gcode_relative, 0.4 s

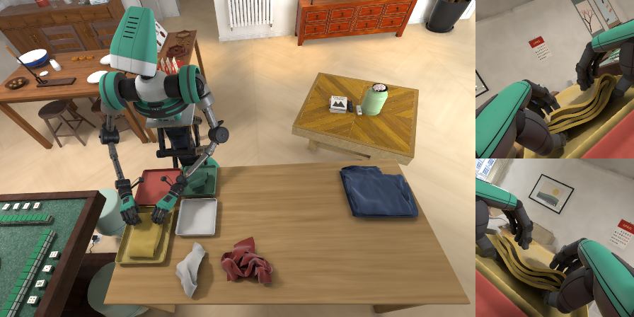R 581 -105 32, 57 38 -72, 69 26 68, 34, tips 15 23 124, 21 72 125, 4 72 125, -12 72 122, -28 74 109. L 581 -7 33, 57 -39 -72, -68 27 -68, 34, tips 15 -22 124, 21 -71 125, 4 -71 125, -13 -72 121, -28 -73 109. Base. Camera 1057 504 1108, -61 -8 -79, 0 100 -9

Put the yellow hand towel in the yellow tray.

T1 G91 G1 X-1.4 Y-0.7 Z3.5 A0.0 B0.0 C0.0 S38.6
T2 G91 G1 X-2.4 Y0.5 Z3.1 A0.0 B0.0 C0.0 S40.3
T2 M100 (thumb) -0.1 -0.1 0.4
